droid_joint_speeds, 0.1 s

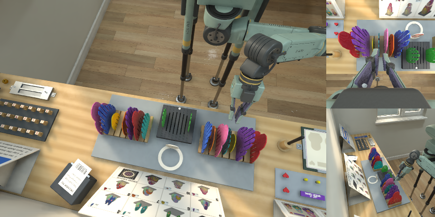R joints -86 94 54 134 81 96 130, 598 104 1005, 44 0 -90, 1 -100 1, 10. Torso joints 609. Camera 870 -55 1650, -36 -14 -92, -22 97 -6

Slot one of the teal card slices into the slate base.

[0.01, -0.01, 0.04, 0.00, 0.04, -0.02, 0.01, 0.92, 0.000]
